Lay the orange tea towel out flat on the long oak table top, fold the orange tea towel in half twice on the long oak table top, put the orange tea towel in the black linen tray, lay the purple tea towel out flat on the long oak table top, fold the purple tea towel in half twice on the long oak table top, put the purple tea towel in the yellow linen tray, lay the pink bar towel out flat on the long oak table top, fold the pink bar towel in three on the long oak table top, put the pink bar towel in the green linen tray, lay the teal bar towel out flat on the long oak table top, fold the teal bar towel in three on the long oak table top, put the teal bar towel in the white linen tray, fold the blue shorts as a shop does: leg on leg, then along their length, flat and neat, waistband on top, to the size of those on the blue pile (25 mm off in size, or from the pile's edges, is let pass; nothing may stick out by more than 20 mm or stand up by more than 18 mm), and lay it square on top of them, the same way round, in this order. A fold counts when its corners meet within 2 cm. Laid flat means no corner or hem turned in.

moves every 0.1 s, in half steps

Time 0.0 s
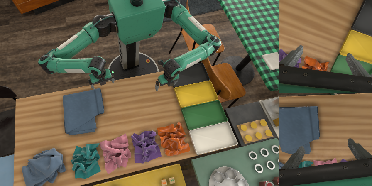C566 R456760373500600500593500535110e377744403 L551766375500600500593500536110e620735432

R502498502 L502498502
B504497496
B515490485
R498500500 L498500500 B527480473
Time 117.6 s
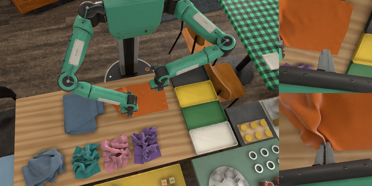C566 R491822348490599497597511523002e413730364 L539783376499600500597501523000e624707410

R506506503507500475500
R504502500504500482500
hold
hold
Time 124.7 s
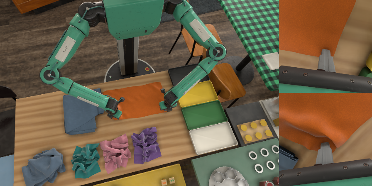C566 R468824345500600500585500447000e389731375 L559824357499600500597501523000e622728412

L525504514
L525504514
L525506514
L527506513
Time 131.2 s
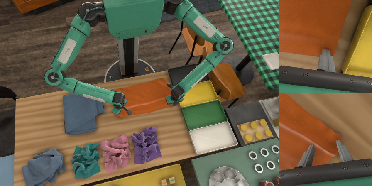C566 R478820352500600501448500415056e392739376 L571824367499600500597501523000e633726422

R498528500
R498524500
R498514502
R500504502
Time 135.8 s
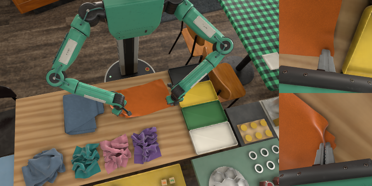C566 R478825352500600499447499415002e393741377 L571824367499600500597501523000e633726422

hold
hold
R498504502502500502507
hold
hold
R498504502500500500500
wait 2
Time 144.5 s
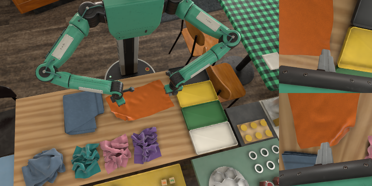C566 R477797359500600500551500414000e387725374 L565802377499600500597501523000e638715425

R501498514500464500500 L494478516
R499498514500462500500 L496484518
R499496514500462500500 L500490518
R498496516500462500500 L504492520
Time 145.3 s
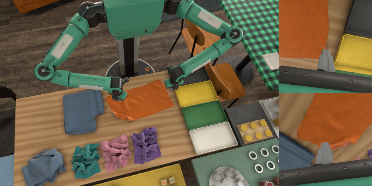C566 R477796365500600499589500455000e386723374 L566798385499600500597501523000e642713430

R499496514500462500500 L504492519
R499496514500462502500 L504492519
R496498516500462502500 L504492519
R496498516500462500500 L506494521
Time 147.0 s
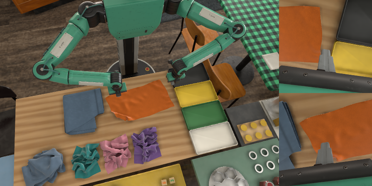C566 R476795372500600499597500523000e385719374 L569795394499600500597501523000e646711437

hold
hold
hold
B496498500
B485493500
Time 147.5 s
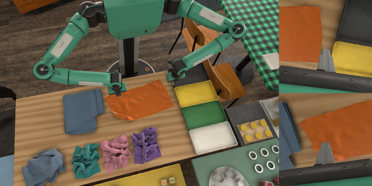C566 R476796372500600499597500523000e385719374 L568795394499600500597501523000e646711437

B471486500
B461482500
B459481500
B466484500
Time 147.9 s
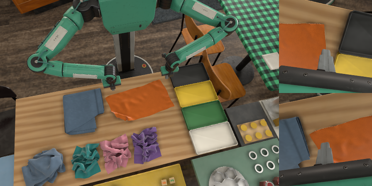C566 R465795386500600499597500523000e375719387 L557794408499600500597501523000e636711450

B479490500
hold
hold
hold
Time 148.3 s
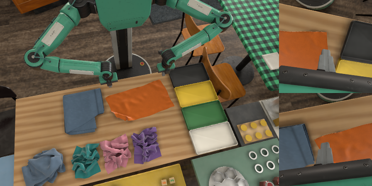C566 R462796389500600499597500523000e372719391 L554795411499600500597501523000e632711454

hold
hold
hold
hold
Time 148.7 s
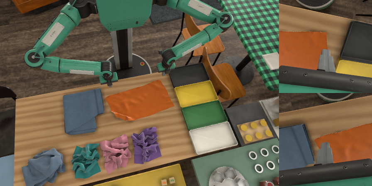C566 R461795390500600499597500523000e371719391 L554795412499600500597501523000e632711454

hold
hold
R500498502
R497514490 L496514498
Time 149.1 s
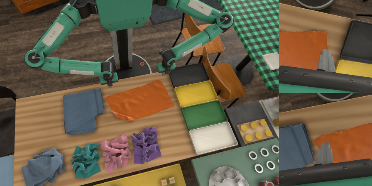C566 R462795389500600499597500523000e371719391 L554795412499600500597501523000e632711454

R493544465 L493544489
R491568447 L492568481
R492574439 L492572477
R492574439 L492570479
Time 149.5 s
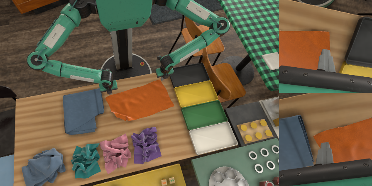C566 R460808379500600500597500523000e373724391 L553807408499600500597500523000e629718450

R494570441 L489570485
R494552457500498500500 L491554491
R498526482 L496526496
R500504498
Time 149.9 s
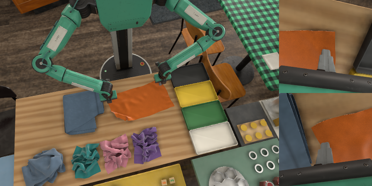C566 R459820370500600500597500524000e376729391 L551819405499600500597501523000e625724447

hold
L500498502500500498500
hold
hold
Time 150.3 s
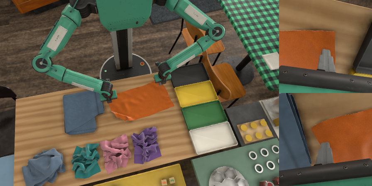C566 R459819370500600500597500524000e376729391 L551819405500600500597500523000e625724446

R500508502 L500512502
R498520502 L500524504
R498526502500502498500 L498530504e491512493
R498522502 L498528500e491510491
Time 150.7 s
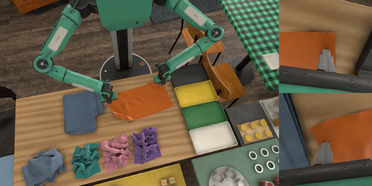C566 R459823370500600500597500523000e377730391 L551823405500600500597500523000e624726446

R500512502498500500500 L498518500
hold
hold
hold
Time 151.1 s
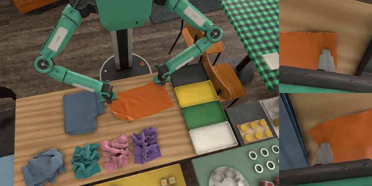C566 R459825370500600499597500523000e377731391 L551825405501600500597499523000e623727445

R498502516 L499506514
R497500530 L498506524
R494500540 L499508530
R494500542 L501508532
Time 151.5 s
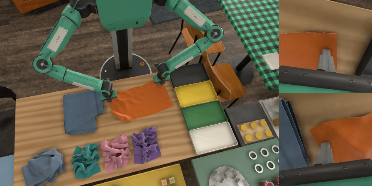C566 R459824374500600499597500523000e375732392 L551825408500600500597500523000e624727446

R494502540 L501508532
R494502540 L501508530
R494500540e494498503 L501508530
R494500538 L499508532
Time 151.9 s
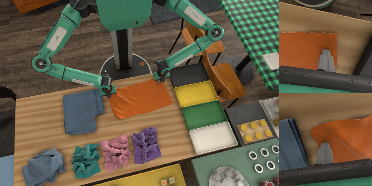C566 R457824382500600499597500523000e373732394 L551825413500600500597500523000e625727449

R494500538 L499508534
R494502540 L501508534
R496502538 L501508532
R496502538 L501508532
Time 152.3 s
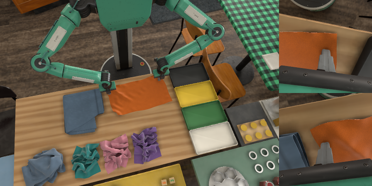C566 R457824390500600499597500523000e371732395 L550825419500600500597500523000e627728451

R494502540 L501508530
R494502540 L501508530
R494502540 L501508532
R494502538 L501508532
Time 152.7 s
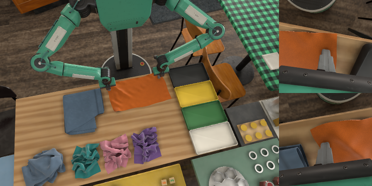C566 R456825397500600499597500523000e370734397 L550825424500600500597500523000e628728453

R496500540 L499508532
R496500540 L499508530
R496502540 L501508530
R496502536 L501508528
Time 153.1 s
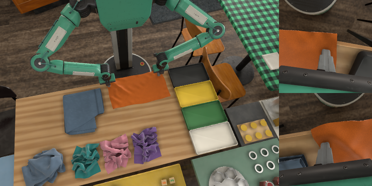C566 R455825405500600499597500523000e369735398 L550825429500600500597500523000e629729456

R498502524 L500508520
hold
hold
hold
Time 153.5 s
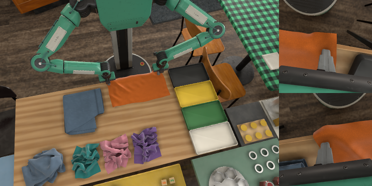C566 R455825408500600499597500523000e368736399 L550825431500600500597500523000e630729456

hold
hold
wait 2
R500488504 L501496506
R498476504 L501484506
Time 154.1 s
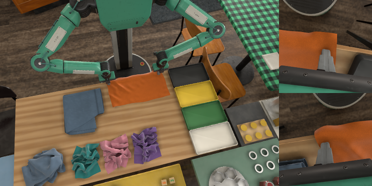C566 R455823408500600499597500523000e368736399 L550824431500600500597500523000e630729457

R498470502 L500474504
R500472502 L498470502
R500482500 L498480500
hold
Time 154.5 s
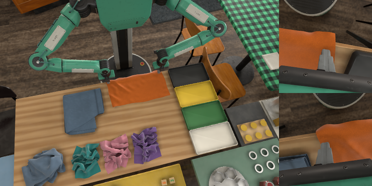C566 R454818408500600499597500523000e367733398 L550819431500600500597500523000e631727457

hold
hold
hold
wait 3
Le503516514
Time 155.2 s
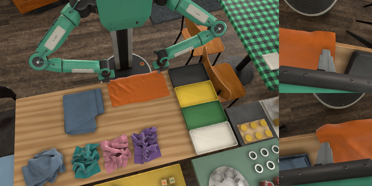C566 R454819408500600499597500523000e367733398 L550819431500600500597500523000e631727457

Le505538533
Le506550541
Le502550540
R500498502 Le500550540
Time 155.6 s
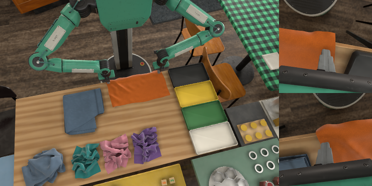C566 R454819408500600499597500523000e367733398 L550819431500600500597500523000e632736465

Le496548540
Le494548540
Le492548539
Le490550539
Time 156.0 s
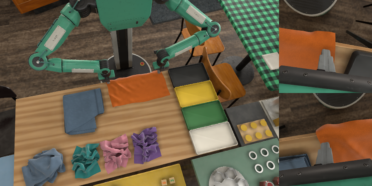C566 R454819408500600499597500523000e367733398 L550819431500600500597500523000e631746474

Le486548539
Le484548537
Le482548536
Le478548538
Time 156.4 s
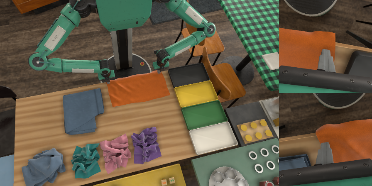C566 R454819408500600499597500523000e367734398 L550819431500600501597500523000e628757482

Le474548538
Le472550537
Le470550537
Le466550537
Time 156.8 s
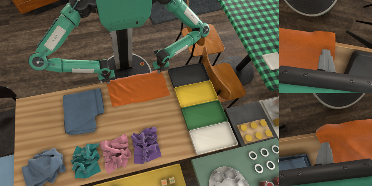C566 R454819408500600499597500523000e367733398 L550819431500600500597500523000e622767490

Re495508506 Le473536526
Re488528521
Re485544531
Re485548535
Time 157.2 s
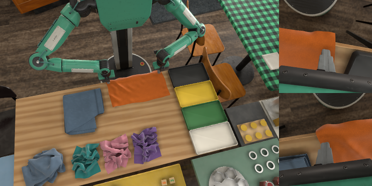C566 R454818408500600499597500523000e365739402 L550819431500600500597500523000e618771494

Re487546535
Re490546537 L500498502
Re492546537
Re494546538
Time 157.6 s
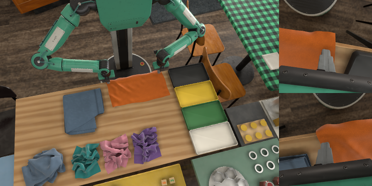C566 R454818408500600500597500523000e363749410 L550819431500600500597500523000e618771494

Re496546538
Re498546540
Re502546540
Re504546541
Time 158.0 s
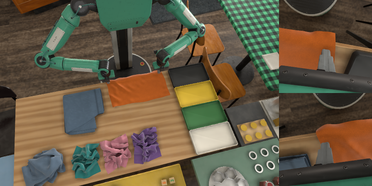C566 R454818408500600500597500523000e362758419 L550819431500600500597500523000e618771494

R498496502500508500540e503536534 L502496502500492500540
R494490501500522500540e498520524 L506490505500478500540e506494501
R492486503500532500540 L507486509500468500540e508494505
R492486503500534500537 L507486509500466500539
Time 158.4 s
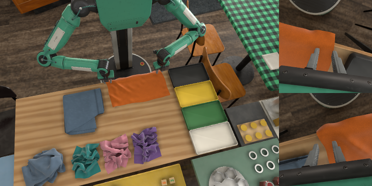C566 R453817408500600500600500509041e362763424 L551818432500600500593500536040e619771494

R492486503498534500500 L507484509500464500500
R490484503500536500500 L507484507498464500500
R490484503500536500500 L507486509500466500500
R492484503500534500500 L507486509500466500500
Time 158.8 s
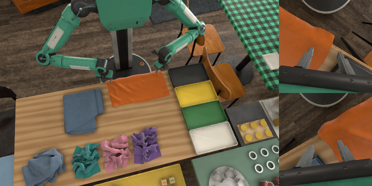C566 R451814409500600500599500483060e360763427 L553815433500600500580500559060e619771497

R491486505500534500500 L505486507500466500500
R491486505500534500500 L505486507500466500500e486516517
R491484505500534500500 L507486509500466500500e480520522
R491484505500534500500 L507486509500464500500e484516519
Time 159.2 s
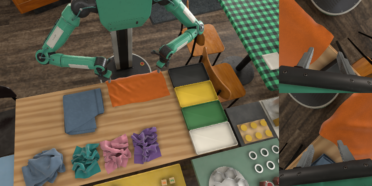C566 R450811409500600500591499458060e359764429 L554812434500600500563500578060e617774501

R489492507495530493500 L507490511494470501500
R489502513487522485500 L505500515481478508500
R486506517482516478500 L502506522473484511500
R486508519478514474500 L504506524469486513500
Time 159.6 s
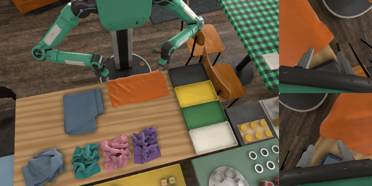C566 R447811411510599492581487443060e351760436 L555812437495599489547512588060e619771512

R486508517478514474500e443462567 L504506520469488513500
R486506515478512474500e449462567 L504506519469488513500
R486506515478512474500 L506504521469486513500
R484506515478514474500e456454560 L506504523471486513500
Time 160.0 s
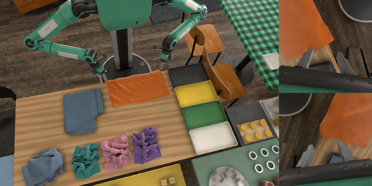C566 R444813414527593474571463440060e340751450 L557813441488593465536536586060e624760530

R500502516482508476500e478492580 L502502518475490512500e499460570
R515498514488502481500e507548615 L499500512481494508500e484486559
R501500508493504489500e527570651 L501502510487494505500e477500550
R479504506494508495500e531554656 L501502508490496503500e467510551
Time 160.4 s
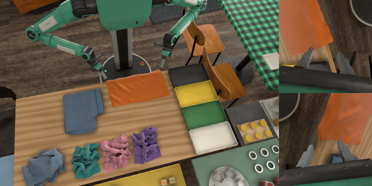C566 R445813417538585465562448441060e339757473 L557814444484586452528551582060e622755543

R477504506492508495500e526528621 L497500506489496505500e448520561
R487504507493506493500e523514589 L499500506489496505500e433528570
R493506507491502491500e517502572 L503504510489498505500e435516572
R495512512487494487500e504482565 L503512512483506506500e456490562
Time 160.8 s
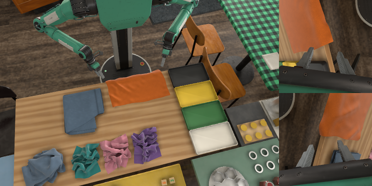C566 R441814418541581459556442441060e344760494 L557814446482582445524558578060e610758557

R495516514484486482500e493468554 L501518514477514508500e479470550
R495518514484484478500e484462537 L499520514475516510500e494464538
R495518512484484478500e480460516 L497520514475516512500e506464523
R495518512482484478500e476460496 L497520512475518512500e519464508
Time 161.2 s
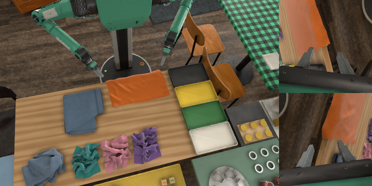C566 R440818421557569455552428455060e341752502 L557818449470569434527572564060e609751566

R495516512482482478500e470460475 L499520512475518512500e537464490
R495516514482482480500 L499518514475516512500e553462469
R495514510486486483500 L499514512479514508500e554466461
R495508506 L501506506e531480473
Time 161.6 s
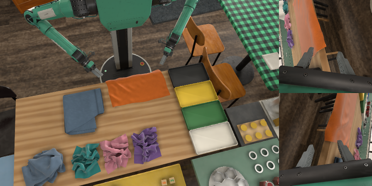C566 R439821423571554455546416471060e335744493 L556822452457554428528584547060e618744561

R498502502498498498500 L500502502498502502500e511494491
Le502500498
hold
hold
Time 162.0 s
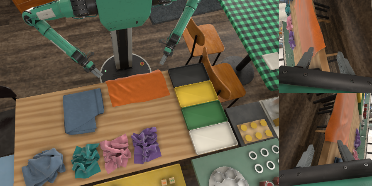C566 R439821423572553455545415472060e334744492 L556823452456553428528585545060e619743559

hold
hold
L502500498
R498500500
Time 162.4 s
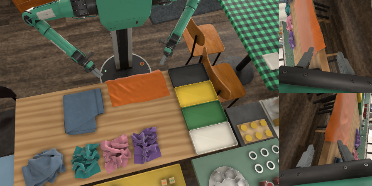C566 R439822423572553455545415472060e334744492 L557823452456553428528585545060e619743559

hold
hold
R500498500500500500530 L498498500500500500530
hold
